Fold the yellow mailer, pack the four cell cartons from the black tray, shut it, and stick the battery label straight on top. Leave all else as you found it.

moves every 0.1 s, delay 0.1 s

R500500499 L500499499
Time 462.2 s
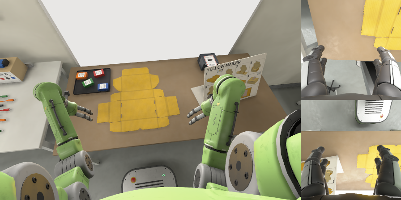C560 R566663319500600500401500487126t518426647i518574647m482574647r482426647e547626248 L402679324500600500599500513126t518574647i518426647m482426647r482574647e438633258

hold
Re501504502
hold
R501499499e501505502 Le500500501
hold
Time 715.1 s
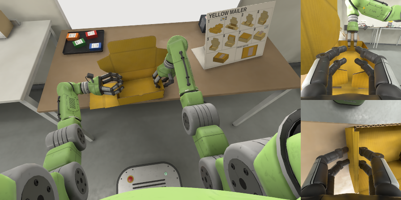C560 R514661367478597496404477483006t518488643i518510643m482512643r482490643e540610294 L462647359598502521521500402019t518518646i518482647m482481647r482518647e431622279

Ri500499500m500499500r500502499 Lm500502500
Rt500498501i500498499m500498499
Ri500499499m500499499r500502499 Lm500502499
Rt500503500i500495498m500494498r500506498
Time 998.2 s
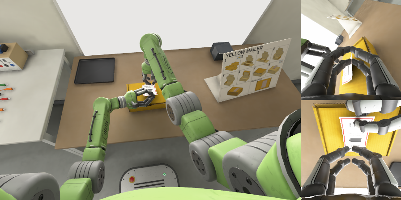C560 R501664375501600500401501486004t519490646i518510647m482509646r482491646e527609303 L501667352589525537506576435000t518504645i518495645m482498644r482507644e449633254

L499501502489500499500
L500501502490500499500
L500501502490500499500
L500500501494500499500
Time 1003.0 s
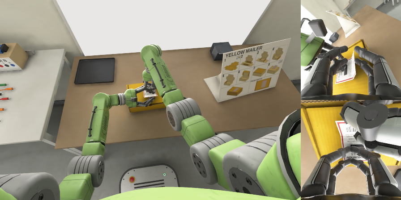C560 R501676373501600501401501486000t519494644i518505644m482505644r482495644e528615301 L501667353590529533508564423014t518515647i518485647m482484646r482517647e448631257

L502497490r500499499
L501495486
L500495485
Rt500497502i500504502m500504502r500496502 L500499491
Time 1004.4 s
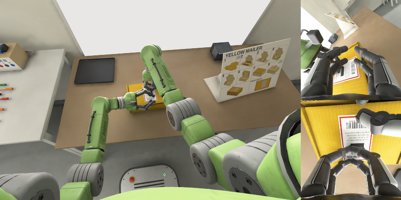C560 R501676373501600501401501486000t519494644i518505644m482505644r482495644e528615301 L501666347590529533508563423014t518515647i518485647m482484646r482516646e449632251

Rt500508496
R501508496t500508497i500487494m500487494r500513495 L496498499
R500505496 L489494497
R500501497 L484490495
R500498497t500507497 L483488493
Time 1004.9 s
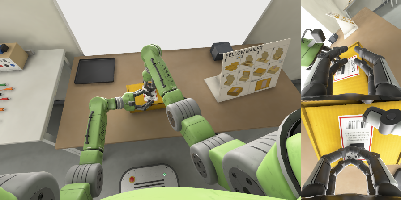C560 R501676373501600500401501486000t519494645i518505645m482505644r482494644e528615300 L498664346590529533508563423014t518515647i518485647m482484646r482516646e448631250

R500494497t500506497i500489495m500489495r500511495e500502501 L479489493501500500500t500503500i500497500m500498500r500502500
R500490497t500501499i500497498m500496498r500504498 L472486496503498500500
R499488495t500494501i500507501m500506501r500494501 L467486497505496501500t500504500i500495500m500496500r500505500
R498489489t500489502i500513502m500512502r500488502 L466484498506496501500
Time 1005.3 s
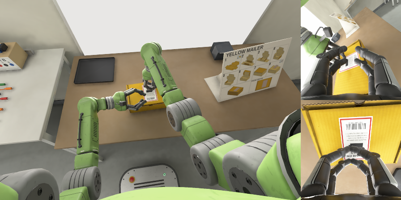C560 R501671371501600500401501486000t519491645i518506645m482507645r482493645e528614299 L485657344589528537510566426021t518519647i518482647m482482646r482518646e447630246

R498492483t500493502i500510502m500509502r500491502 L465485498505496501500t500504500i500495500m500495500r500505500
R498495479t500491501i500511501m500511501r500489501 L465486498505496501500
R499499478t500494500i500508500 L466488499505495501500t500505500i500495500m500495500r500505500e497496499
R499503479 L467492501505494500500
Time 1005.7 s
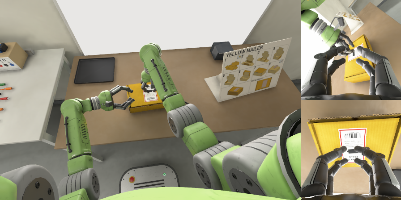C560 R500669365501600500401501486021t519481647i518518646m482518646r482482647e529616295 L472652343586527543513571431029t518522647i518477647m482478646r482522646e447630244

R500506483 L468494503505493500500t500505500i500496500m500495500r500505500
R500508489m500501500r500499500 L468495503505493501500i500497500
R500508494 L468495504504493501500t500504500i500495500m500495500r500505500
R500509497 L468496504504493501500t500503500
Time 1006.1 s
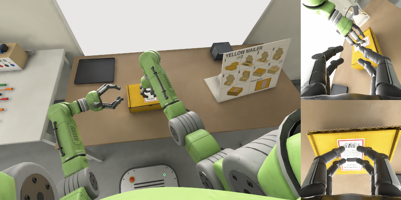C560 R500673359501600500401501486028t519478647i518522646m482521646r482478647e530619289 L456650345580524554519576438040t518528647i518472647m482472647r482528646e445630245

R500509498 L468496503504493501500t500504500i500495500m500495500r500505500
R500508499 L467494503505493501500t500504500
R501507499 L474494502504495500500
R502509499 L488497501t500501500
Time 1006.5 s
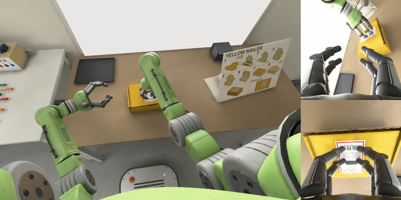C560 R500676359501600500401501486028t519478647i518522646m482521646r482478646e531620289 L444648347575521562524580445048t518533647i518468647m482468647r482532646e443630246

R502511499m500501501 L498499500500499500500
L501501501
hold
Rt500499500m500502502
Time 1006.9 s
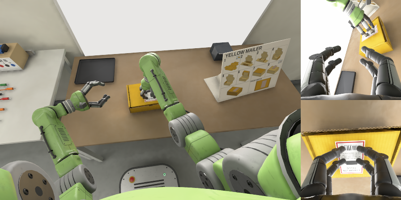C560 R500676360500600501401500486028t519479647i518522646m482521646r482478646e531621289 L442648348575520563525580445049t518533647i518467647m482467647r482533646e442630247

Ri500499501r500499502
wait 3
Rm500503502
hold
hold
Rm500504502
hold
L501500501
Rr500499502
Rm500505502
L501500501
Rr500498502
hold
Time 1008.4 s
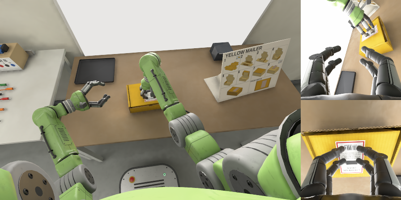C560 R500676360500600501401500486029t519478647i518522647m482521646r482479647e531621289 L442648348575520563525580445049t518533647i518467647m482467647r482533646e442630247

R501507498m500505502
R501504498
R501500498
R501496498m500505502r500497501
R501492501
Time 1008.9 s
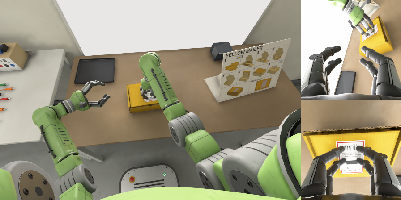C560 R500675359501600500401501486028t519478647i518522647m482523647r482479648e531620288 L442648347575521563525580445049t518533647i518467647m482467647r482533646e442630246

R500488505m500501500r500499499
R498489511i500501500m500497499r500501499
R497493516m500496498
R497499518
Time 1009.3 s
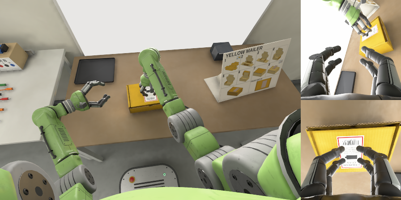C560 R499671363501600499401501486028t519478647i518522647m482524647r482477647e529616293 L442648347574520564525580445049t518533647i518467647m482467647r482533646e443630246

R498503518
R499506513
R500507507
R501507502
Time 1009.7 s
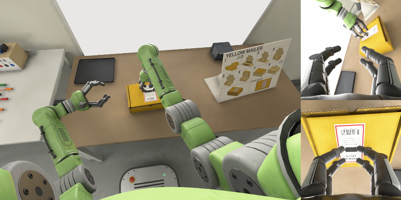C560 R498673369501600499401501486029t519478647i518522647m482522647r482477647e528614298 L442648347575521563525580445049t518533647i518467647m482467647r482533646e443630246

R501506500
R501506499
R501507499e500507500
R501509499 Le499498501
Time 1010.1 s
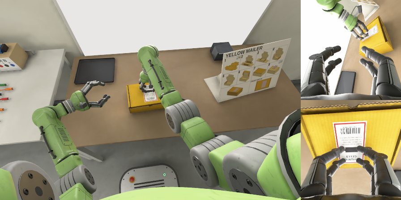C560 R498675370501600500401501486029t519478647i518522647m482522646r482478647e527615299 L442648347575520564525580445049t518533647i518467647m482467647r482533646e443630246

R501511498
Rr500501500
R502511498
Rm500501501
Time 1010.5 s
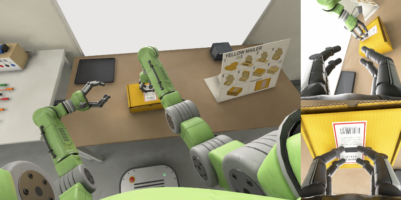C560 R498676371500600501401500486028t519478647i518522646m482522646r482477646e527616299 L442648348575520563525580445049t518533647i518467647m482467647r482533646e442630247

R502511497
Rr500502501
Rm500501502
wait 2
Rr500502501
hold
Rr500503501
hold
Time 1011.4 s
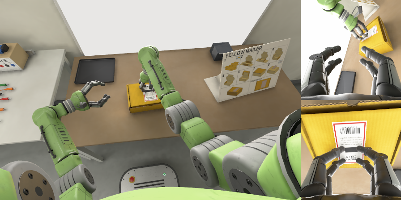C560 R498675371500600502401500486029t519478647i518522647m482522646r482478647e527616299 L442648348575520563525580445049t518533647i518467647m482467647r482533646e442630247

Rm500502502
R501507497
R501503497
R501498497
R502492496
R503483496r500500499
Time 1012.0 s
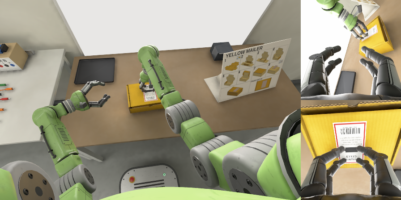C560 R498674369501600500401501486029t519478647i518523647m482523648r482480647e528615298 L442648347575521563525580445049t518533647i518467647m482467647r482533646e443629246

R505476496t500498500i500501499m500502499r500497499
R511475493t500496500i500504500m500503499r500494500e505497498
R517476490t500499500i500502500m500501499r500497500
R521477490t500494500i500506500m500506499r500493500
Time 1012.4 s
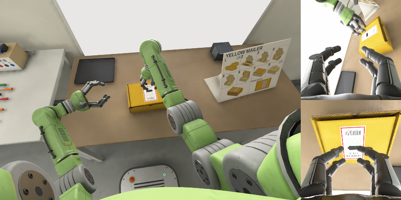C560 R501665368501600500401501486034t519475647i518524647m482525647r482476647e529614297 L442648347575520563525580445049t518533647i518467647m482467647r482533646e443629246

R522477490t500498500i500502500m500502499r500497500
R522478489t500493500i500507500m500507500r500492500
R520479489t500492500i500508500m500508500r500492500
R513486493t500493500
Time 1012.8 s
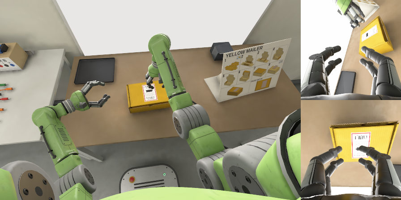C560 R510656363500600500401500486044t519470647i518530647m482530647r482470647e533612293 L442648347575520563525580445049t518533647i518467647m482467647r482533646e442629246

Rr500496500
R501500499
hold
R503499498t500498500i500503500m500503500r500497500
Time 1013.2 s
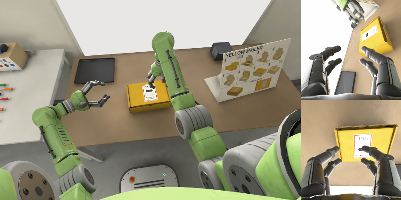C560 R512653362501600499401501486055t519464647i518535647m482535647r482465647e534611291 L442648347575520563525580445049t518533647i518467647m482467647r482533646e443629246

R518494495t500496500i500505500m500505500r500495500
R534490492t500498500i500503500m500502500r500497500
R543488490t500493500i500507500m500506500r500493500 L501499499
R545488489t500497500i500503500m500502500r500497500
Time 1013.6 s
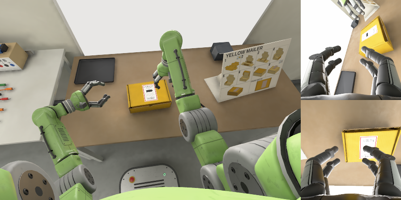C560 R524650360500600500401500486063t519461647i518539647m482539647r482461647e539610288 L442648347575520563525580445049t518533647i518467647m482467647r482533646e443629246

R545488489t500493500i500507500m500507500r500493500
R544488490t500498500i500502500m500503500r500498500
R543488489t500493500i500507500m500508500r500493500
R540489489t500492500i500509500m500509500r500491500
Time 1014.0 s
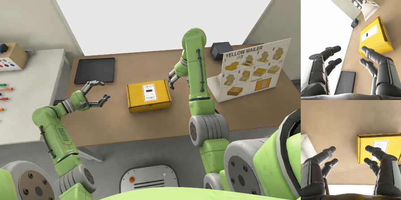C560 R540646356500600500401500486073t519455647i518544647m482544647r482456647e544609284 L442648347575520563525580445049t518533647i518467647m482467647r482533646e442629246

R525493493
Rt500496500
R501500499
hold
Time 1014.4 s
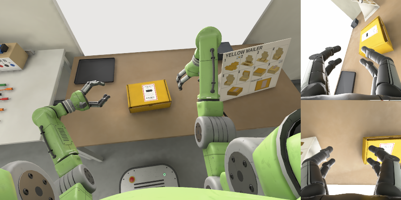C560 R548643354500600500401500486089t519447647i518552647m482552647r482448647e547607282 L442648347575520563525580445049t518533647i518467647m482467647r482533646e442629246

hold
R500499499
hold
hold
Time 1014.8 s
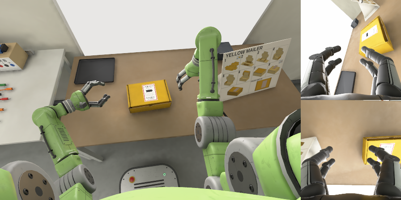C560 R549643354501600499401501486090t519447647i518553647m482552647r482447647e548607282 L442648347575520563525580445049t518533647i518467647m482467647r482533646e442629246

hold
hold
hold
hold
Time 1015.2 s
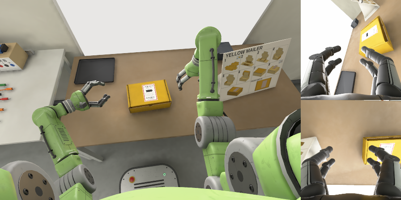C560 R549643354501600499401501486090t519447647i518553647m482552647r482447647e548607282 L442648347575520563525580445049t518533647i518467647m482467647r482533646e442629246

done
